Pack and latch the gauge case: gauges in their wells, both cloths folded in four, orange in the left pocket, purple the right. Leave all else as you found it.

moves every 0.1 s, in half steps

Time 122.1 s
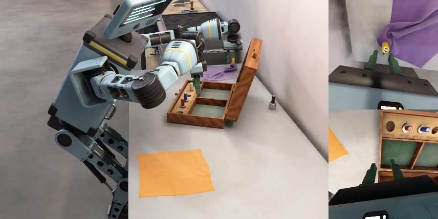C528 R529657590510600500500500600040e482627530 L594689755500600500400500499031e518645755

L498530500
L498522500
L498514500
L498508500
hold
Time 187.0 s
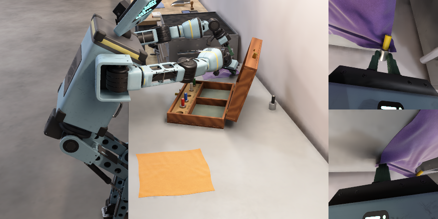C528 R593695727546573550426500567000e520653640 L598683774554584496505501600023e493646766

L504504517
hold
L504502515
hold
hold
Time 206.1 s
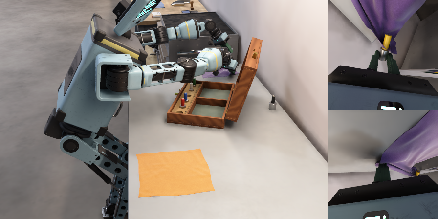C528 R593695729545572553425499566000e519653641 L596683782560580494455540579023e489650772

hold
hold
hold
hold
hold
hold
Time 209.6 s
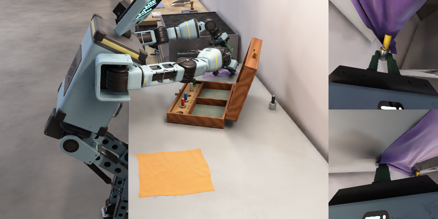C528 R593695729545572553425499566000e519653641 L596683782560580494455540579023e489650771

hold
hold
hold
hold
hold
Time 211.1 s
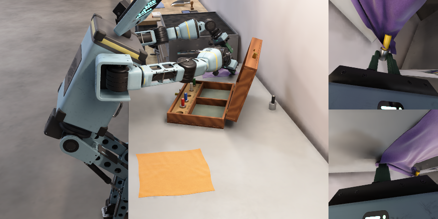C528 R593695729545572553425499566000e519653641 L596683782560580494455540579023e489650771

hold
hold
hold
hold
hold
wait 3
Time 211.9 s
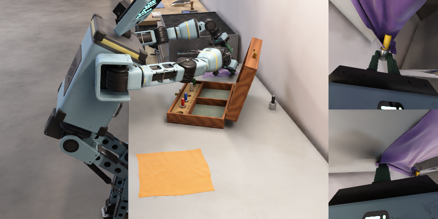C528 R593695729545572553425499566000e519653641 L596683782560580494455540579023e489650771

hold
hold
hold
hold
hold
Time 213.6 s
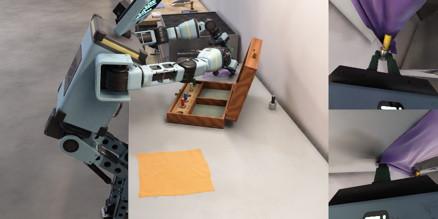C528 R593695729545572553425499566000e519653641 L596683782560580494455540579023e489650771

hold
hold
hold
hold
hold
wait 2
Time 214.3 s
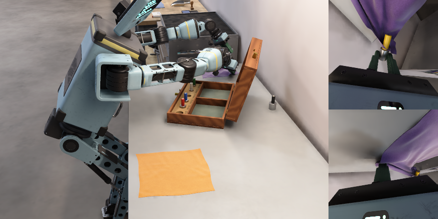C528 R593695729545572553425499566000e519653641 L596683782560580494455540579023e489650771

hold
hold
hold
hold
hold
hold
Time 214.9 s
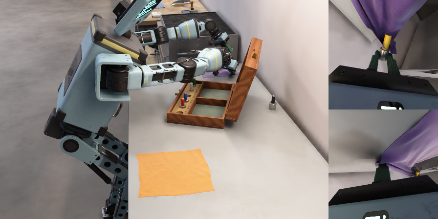C528 R593695729545572553425499566000e519653641 L596683782560580494455540579023e489650771

hold
hold
hold
hold
hold
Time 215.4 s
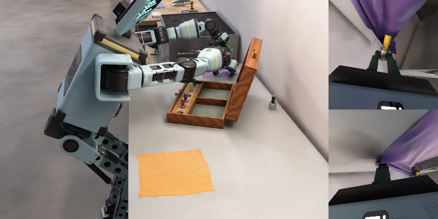C528 R593695729545572553425499566000e519653641 L596683782560580494455540579023e489650771

hold
hold
hold
hold
hold
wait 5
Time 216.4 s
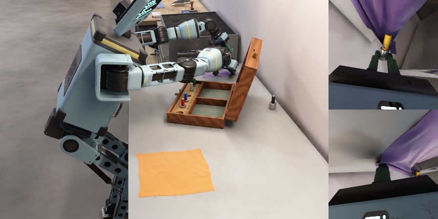C528 R593695729545572553425499566000e519653641 L596683782560580494455540579023e489650771

hold
hold
hold
hold
hold
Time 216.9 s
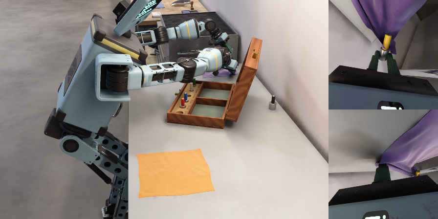C528 R593695729545572553425499566000e519653641 L596683782560580494455540579023e489650771

hold
hold
hold
hold
hold
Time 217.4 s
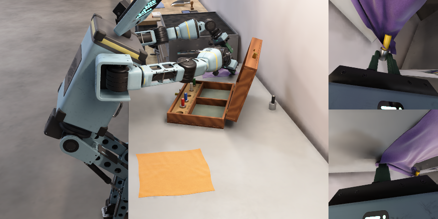C528 R593695729545572553425499566000e519653641 L596683782560580494455540579023e489650771

hold
hold
hold
hold
hold
hold
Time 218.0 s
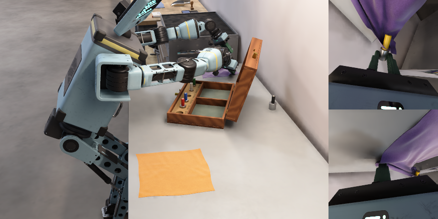C528 R593695729545572553425499566000e519653641 L596683782560580494455540579023e489650771

hold
hold
hold
hold
hold
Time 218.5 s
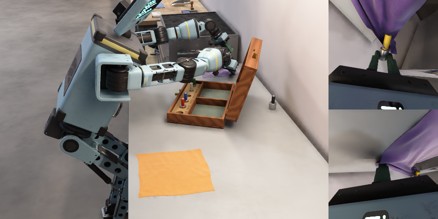C528 R593695729545572553425499566000e519653641 L596683782560580494455540579023e489650771

hold
hold
hold
hold
hold
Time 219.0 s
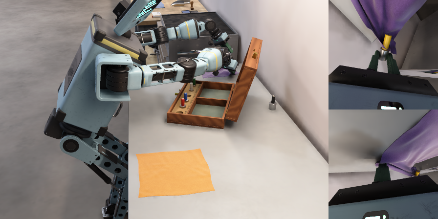C528 R593695729545572553425499566000e519653641 L596683782560580494455540579023e489650771

hold
hold
hold
hold
hold
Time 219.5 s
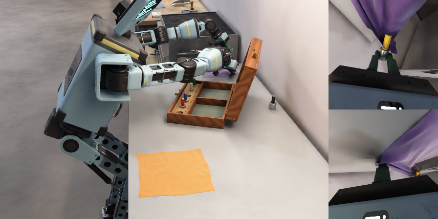C528 R593695729545572553425499566000e519653641 L596683782560580494455540579023e489650771

hold
hold
hold
hold
hold
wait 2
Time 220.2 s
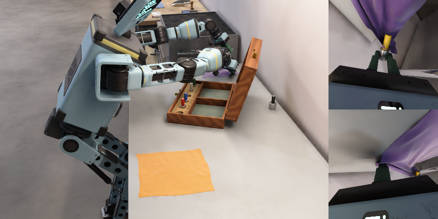C528 R593695729545572553425499566000e519653641 L596683782560580494455540579023e489650771

hold
hold
hold
hold
hold
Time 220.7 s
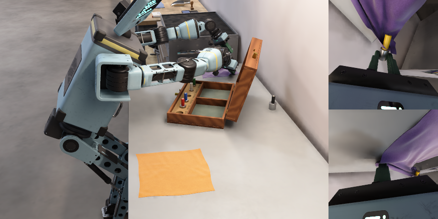C528 R593695729545572553425499566000e519653641 L596683782560580494455540579023e489650771

hold
hold
hold
L502500516502494500500
L502500516500488498500
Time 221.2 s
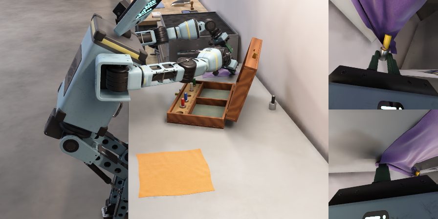C528 R593695729545572553425499566000e519653641 L596683782560580494454540579023e489650772

L502502516498482498500
L500502516498480498500
L500500516498478498500
L499502518496474497500
L499502518496474497500
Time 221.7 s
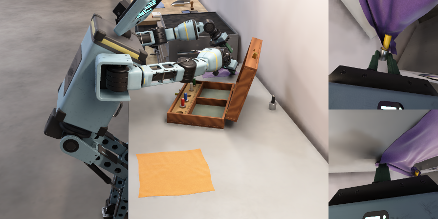C528 R593695729545572553425499566000e519653641 L596683782562578502441545567023e487652775

L500502516496474497500
L500502516496474497500
L499502518496474497500
L499500518496474497500
L499500518496474497500
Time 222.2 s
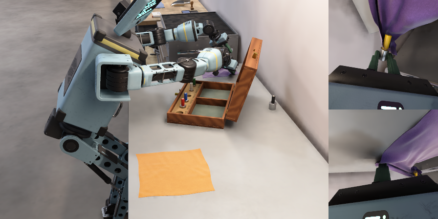C528 R593695729545572553425499566000e519653641 L595683783562578512429550550023e485653776

L499502518496472497500e497494504
L499502518496472497500e500492502
L499500518498476498500e500496502
L500502516498478500500
L501500518500482498500
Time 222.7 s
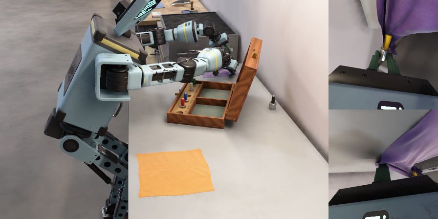C528 R593695729545572553425499566000e519653641 L594684783560578520422552533023e486653776

L501500518500488498500
L501502518502492500500
L504500517502494500500
hold
hold
hold
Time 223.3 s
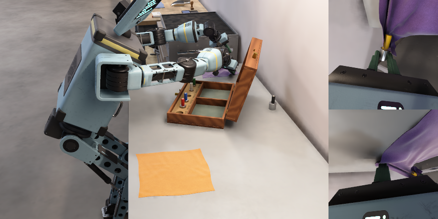C528 R593695729545572553425499566000e519653641 L594684783559578522420553527023e486653775

hold
hold
hold
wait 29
L503500519
L503500521
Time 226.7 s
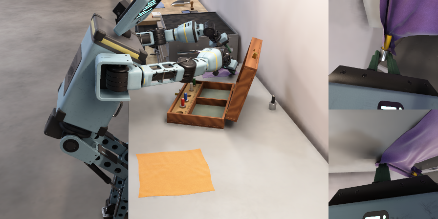C528 R593695729545572553425499566000e519653641 L594684783559578522420553527023e486653775

L503498523
L503498523
L503498525
L503498525
L502498527
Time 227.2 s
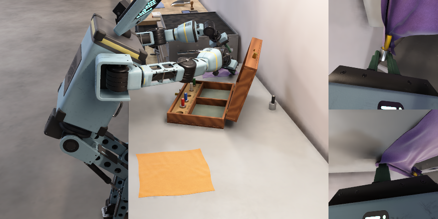C528 R593695729545572553425499566000e519653641 L594683784559578522420553527023e486653775

L502498527
L504498527
L504498529
L502498531
L502496531
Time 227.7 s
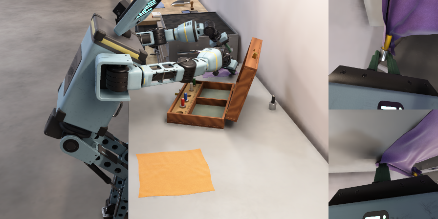C528 R593695729545572553425499566000e519653641 L594683784559578521420553528023e486653775

L501496533
L503496533
L501498535
L501498536
L501498538
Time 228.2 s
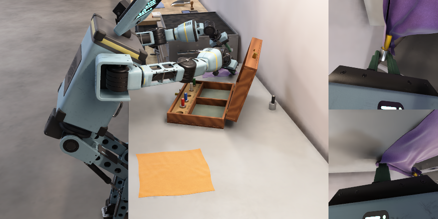C528 R593695729545572553425499566000e519653641 L594683785559578520420553528023e486652775

L501496538
hold
L500496540
L502496541
L502494541
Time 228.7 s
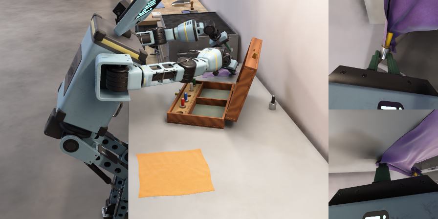C528 R593695729545572553425499566000e519653641 L594683786559578521420553528023e486652775

L501496536
L501498535
L501498533
L501498533
L501496533
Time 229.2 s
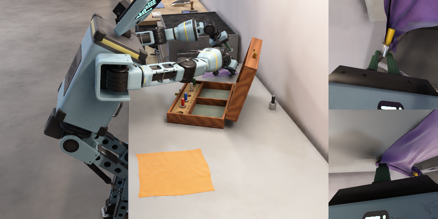C528 R593695729545572553425499566000e519653641 L594682788559578521420553527023e486652775

L501498535
L501496535
L501498536
L503496537
L501498536
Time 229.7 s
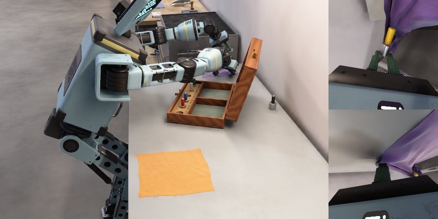C528 R593695729545572553425499566000e519653641 L594682788559578520420553527023e486652775

L501496536
hold
hold
hold
hold
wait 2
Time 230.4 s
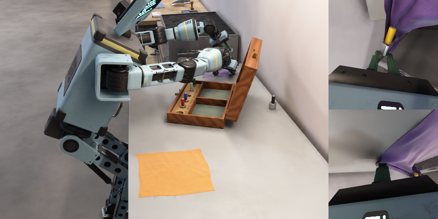C528 R593695729545572553425499566000e519653641 L594682789559578520420553527023e487651775

hold
hold
hold
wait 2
L499500522
L499502508
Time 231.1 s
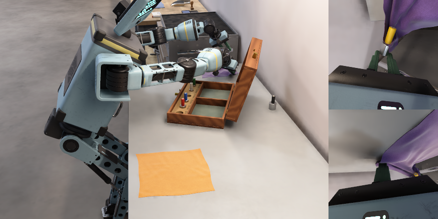C528 R593695729545572553425499566000e519653641 L594682788559578521420553527023e486652775

L498504500
L499506494
L502506486
L503506480
L503506476
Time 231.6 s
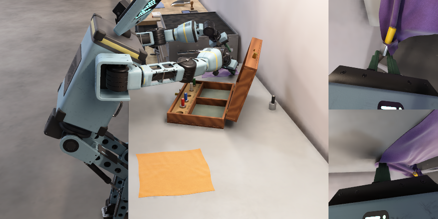C528 R593695729545572552425499566000e519653641 L593683783559577524420553526023e486653775

L503508476
L504506484e500496502
L507506493
hold
hold
hold
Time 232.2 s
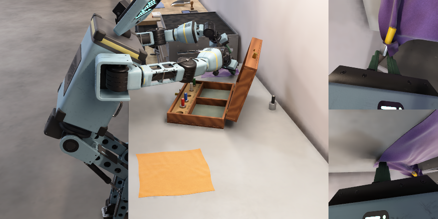C528 R593695728545573551425500566000e519653640 L593683780559577524420553527023e486653775

hold
hold
L510508499
hold
hold
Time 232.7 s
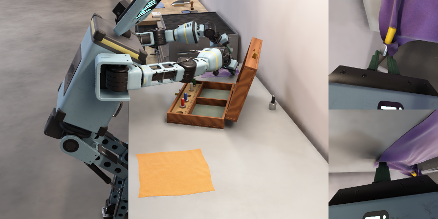C528 R593695728545573551425500566000e519653640 L594684779559577524420553527023e486653774

hold
hold
hold
hold
hold
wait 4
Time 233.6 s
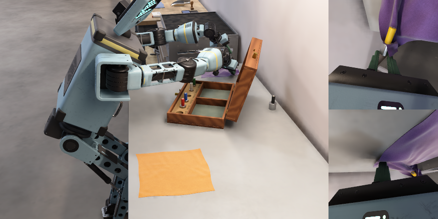C528 R593695728545573551425500566000e519653641 L594684780559577524420553527023e486653774

hold
hold
hold
hold
hold
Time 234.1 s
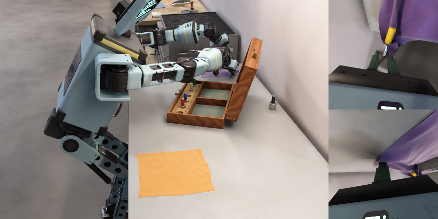C528 R593695728545573551425500566000e519653641 L594684780559577524420553527023e486653774

L506506501
hold
hold
L506504501
hold
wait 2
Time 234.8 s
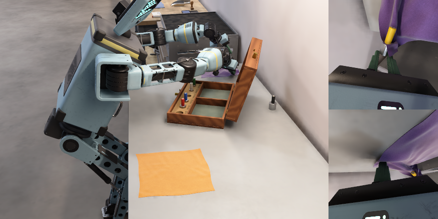C528 R593695728545573551425500566000e519653641 L594684780559577524420553527023e486653774

hold
hold
hold
hold
hold
hold
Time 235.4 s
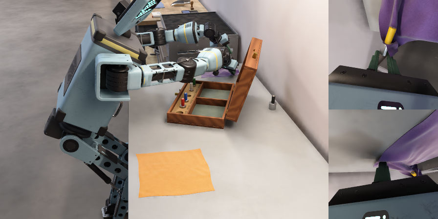C528 R593695728545573551425500566000e519653641 L594684780559577524420553527023e486653774

hold
hold
hold
hold
hold
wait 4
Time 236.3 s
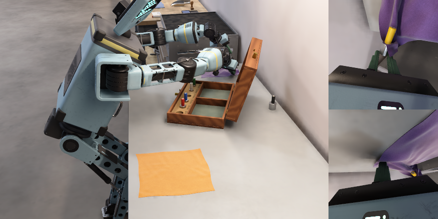C528 R593695728545573551425500566000e519653641 L594684780559577524420553527023e486653774

hold
hold
hold
hold
hold
hold
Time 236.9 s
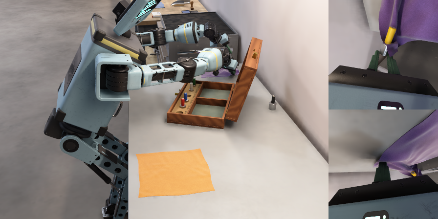C528 R593695728545573551425500566000e519653641 L594684780559577524420553527023e486653774

hold
hold
hold
hold
hold
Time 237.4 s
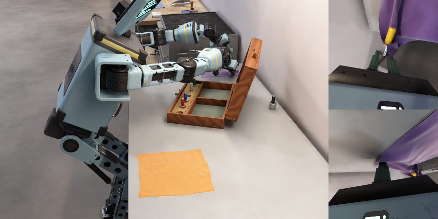C528 R593695728545573551425500566000e519653641 L594684780559577524420553527023e486653774

hold
hold
hold
hold
hold
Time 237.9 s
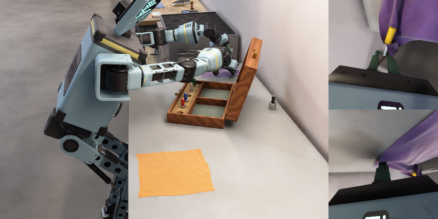C528 R593695728545573551425500566000e519653641 L594684780559577524420553527023e486653774

hold
hold
hold
hold
hold
hold
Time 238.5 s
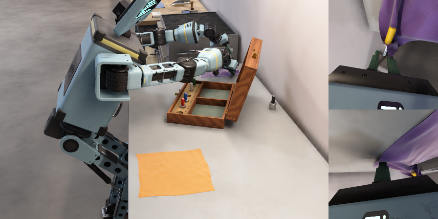C528 R593695728545573551425500566000e519653641 L594684780559577524420553527023e486653774

hold
hold
hold
hold
hold
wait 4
